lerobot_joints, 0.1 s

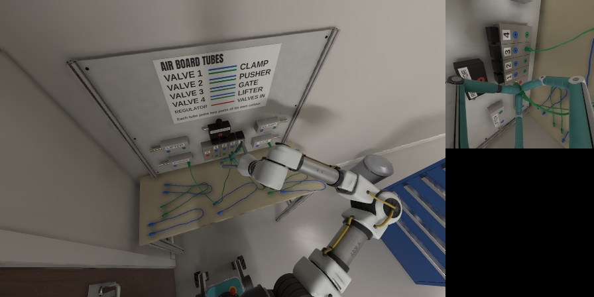R joints 133 66 -92 121 -98 68 84, 610 -171 233, 74 22 -63, -65 48 -60, 7, tips 0 -7 164, 11 4 168, -11 4 168. Torso joints 206. Base. Head -16 53. Camera 215 -29 867, 57 -17 -80, -28 -96 0
{"j1.pos": 133.5, "j2.pos": 66.3, "j3.pos": -91.9, "j4.pos": 121.4, "j5.pos": -97.9, "j6.pos": 68.1, "j7.pos": 83.7, "grip.pos": 4, "thumb_x.pos": 0.0, "thumb_y.pos": -6.8, "thumb_z.pos": 164.0, "index_x.pos": 10.8, "index_y.pos": 3.8, "index_z.pos": 167.7, "middle_x.pos": -11.1, "middle_y.pos": 4.2, "middle_z.pos": 167.8, "t1.pos": 205.7, "forward.pos": 0.0, "left.pos": 0.0, "turn_left.pos": 0.0, "pan.pos": -16.5, "tilt.pos": 53.3}

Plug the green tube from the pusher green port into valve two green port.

{"j1.pos": 125.0, "j2.pos": 73.0, "j3.pos": -93.8, "j4.pos": 124.8, "j5.pos": -103.8, "j6.pos": 54.2, "j7.pos": 80.6, "grip.pos": 0, "thumb_x.pos": 0.0, "thumb_y.pos": -6.4, "thumb_z.pos": 164.2, "index_x.pos": 3.8, "index_y.pos": 1.8, "index_z.pos": 163.7, "middle_x.pos": -3.2, "middle_y.pos": 1.6, "middle_z.pos": 163.8, "t1.pos": 205.6, "forward.pos": 0.0, "left.pos": -0.1, "turn_left.pos": 0.0, "pan.pos": -16.5, "tilt.pos": 53.4}
